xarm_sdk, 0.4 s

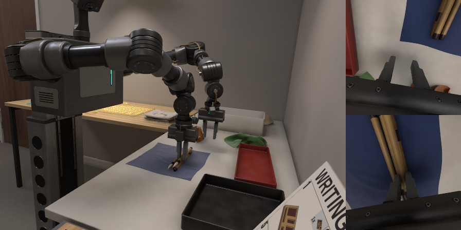R 495 41 807, 0 0 -100, 100 0 0, 11. L 560 225 853, 0 0 -100, -100 0 0, 35. Base. Camera 765 -765 1161, -36 91 -22, 93 38 5
right.set_servo_cartesian([495.4, 41.5, 806.6, 179.9, -0.2, 89.9])
right.set_gripper_position(87)
left.set_servo_cartesian([560.2, 224.9, 852.9, -179.9, 0.2, -89.9])
left.set_gripper_position(269)
base.move(0.0, 0.0, 0.0)

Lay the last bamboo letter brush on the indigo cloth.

right.set_servo_cartesian([495.6, 41.5, 806.1, 179.8, -0.2, 89.9])
right.set_gripper_position(172)
left.set_servo_cartesian([560.1, 224.7, 853.1, -179.9, 0.2, -89.9])
